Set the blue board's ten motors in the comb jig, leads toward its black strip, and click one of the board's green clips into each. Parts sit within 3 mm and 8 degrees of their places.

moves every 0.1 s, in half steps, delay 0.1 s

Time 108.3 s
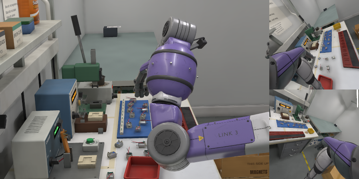C516 R624576593500600500440500580096t515488623i521606624m504606625r487607622e691580582 L514587526500600500560500420096t515512623i521394624m504394625r487393622e518595459

hold
R500496500 L500496500
R502484500e508480497 L500484500e502486500
R502470498e511464494 L502470500e504472497
R502458498e511452492 L502458498e506460497
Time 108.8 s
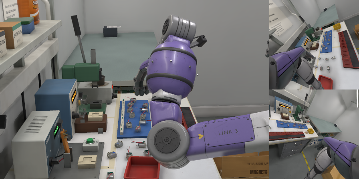C516 R624572593500600500440500580096t515488623i521606624m504606625r487607622e692576581 L514584526500600500560500420096t515512623i521394624m504394625r487393622e518592459

R500450498e507448493 L500450498e506454501
R500440500e503440493 L498440500e505446505
R500448500e503446493 L500446500e505452503
R500450500502500502500e503450495 L500450500e504454501
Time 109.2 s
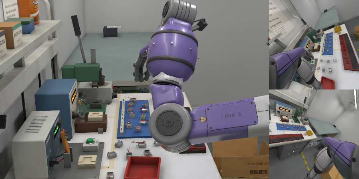C516 R624561592500600500440500580096t515488623i521606624m504606625r487607622e693564580 L514572526500600500560500420096t515512623i521394624m504394625r487393622e519582460

R500458502e505458495 L500460500500500502500e504460499
R500462502e503460495 L500462500e504464499
R500464500e503460495 L500464500e504466499
R500462500e501460496 L500462500e504464501
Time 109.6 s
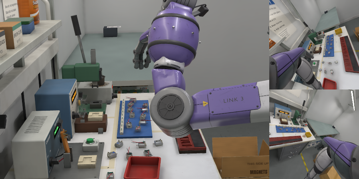C516 R624553593499600501440499580096t515488623i521606624m504606625r487607622e694556579 L514564526499600500560501420096t515512623i521394624m504394625r487393622e520574460

R498460500e501458496 L500460500e504462501
R498460500e501458496 L500460500e504460499
R500464500e503460495 L500464502e506462499
R500462500e503456495 L500460502e506460499
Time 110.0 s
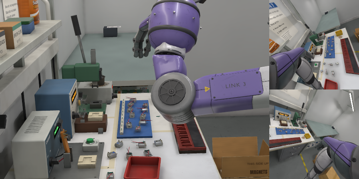C516 R624545593499600501440499580096t515488623i521606624m504606625r487607622e694547578 L514556526499600500560501420096t515512623i521394624m504394625r487393622e521566460

R500460500e505454493 L500460500e506460499
R500468500498500498500e509458492 L500470500500500498500e507466495
R500482500e509470494 L500484500e507478495
R498496502 L498496502e504492497
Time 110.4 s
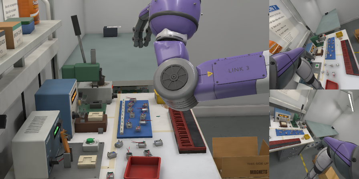C516 R624538593500600500440500580096t515488623i521606624m504606625r487607622e695541577 L514550526500600500560500420096t515512623i521394624m504394625r487393622e522560459

Le500502502
hold
hold
hold
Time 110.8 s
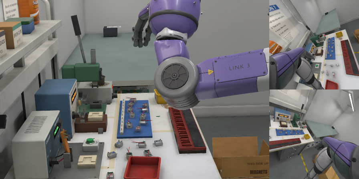C516 R624538593500600500440500580096t515488623i521606624m504606625r487607622e695539577 L514550526500600500560500420096t515512623i521394624m504394625r487393622e523559459

B501499503
B506496516
B514490534
B520486550
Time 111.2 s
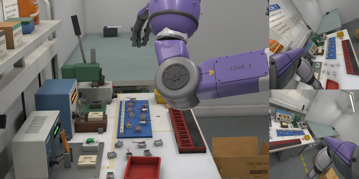C516 R620538593500600500438500578096t515488623i521606624m504606625r487607622e694539578 L512550523500600500562500421096t515512623i521394624m504394625r487393622e522559458

B523484557
B522485555
B518488544
B510493525
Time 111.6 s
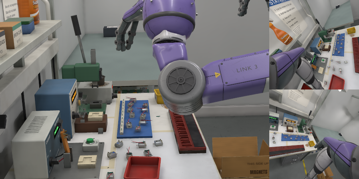C516 R599539600500600500426500568096t515488623i521606624m504606625r487607622e674539595 L503550514500600500573500432096t515512623i521394624m504394625r487393622e523559450

B505496514
B506493520
B511486538
B517480552
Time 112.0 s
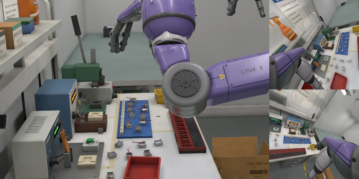C516 R590538599500600501422500563096t515488623i521606624m504606625r487607622e665539601 L500550508500600500578500437096t515512623i521394624m504394625r487393622e524559447

B519478557
B518480553
B513486540
B507493520
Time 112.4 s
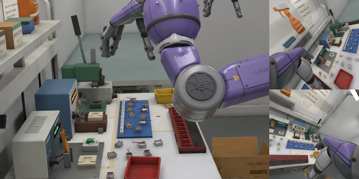C516 R569539602500600500413500549096t515488623i521606624m504606625r487607622e641539615 L495550496500600500587500451096t515512623i521394624m504394625r487393622e530559438

B504495513
B505490525
B510482544
B514476556
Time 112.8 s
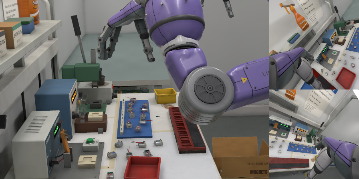C516 R563538600500600500410500544096t515488623i521606624m504606625r487607622e636539618 L495550491500600500589500455096t515512623i521394624m504394625r487393622e532559436

B516475558
B513479549
B508486533
B503493516
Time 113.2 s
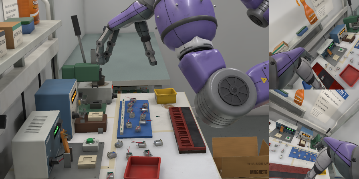C516 R546539599500600500405500530096t515488623i521606624m504606625r487607622e615539626 L495550480500600500595500469096t515512623i521394624m504394625r487393622e541559431

B502493515
B504487529
B507478547
B509473556
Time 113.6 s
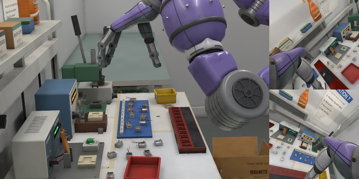C516 R540538595500600500403500524096t515488623i521606624m504606625r487607622e607539628 L497550474500600500597500476096t515512623i521394624m504394625r487393622e545559429

B509473554
B508478545
B505487529
B502494514
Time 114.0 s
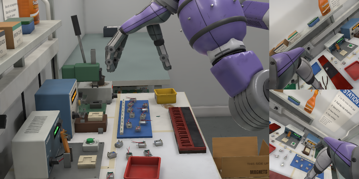C516 R526539591500600500400500509096t515488623i521606624m504606625r487607622e586539633 L502550465500600500600500491096t515512623i521394624m504394625r487393622e558559426

B500492516
B501485532
B503477549
B504473556
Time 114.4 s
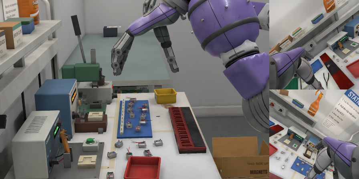C516 R522538587500600500400500503096t515488623i521606624m504606625r487607622e581539633 L506550459500600500600500497096t515512623i521394624m504394625r487393622e562559425

B503473554
B502478544
B501487527
B500494514
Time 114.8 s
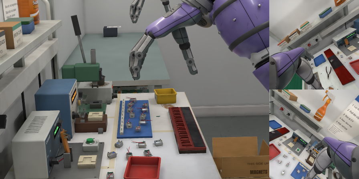C516 R513538580500600500401500488096t515488623i521606624m504606625r487607622e564539633 L515550451500600500599500511096t515512623i521394624m504394625r487393622e576559425

B499493516
B498485531
B498476548
B498472555
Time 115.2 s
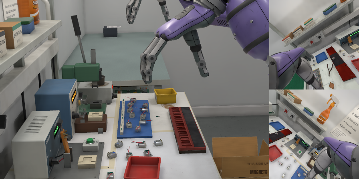C516 R509538574500600500402500480096t515488623i521606624m504606625r487607622e553539632 L523550446500600500598500520096t515512623i521394624m504394625r487393622e587559426

B498473553
B498478543
B499487527
hold
